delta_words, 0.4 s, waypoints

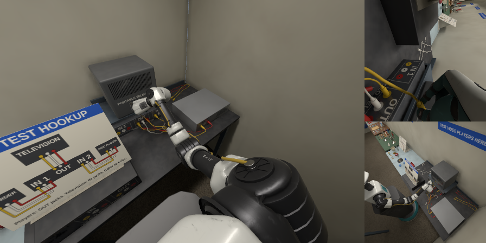R -260 507 558, -46 70 55, -77 0 -64, 0, tips 14 36 124, 17 57 126, 7 45 63, -10 42 56, -21 41 51. Base. Head -38 45. Camera 668, 1 73 69, 100 -2 0

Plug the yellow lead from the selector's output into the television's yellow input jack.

R left 3 away 2 tipaway 0t502515495i502485494m500500500r500499500l501500500 B500500500
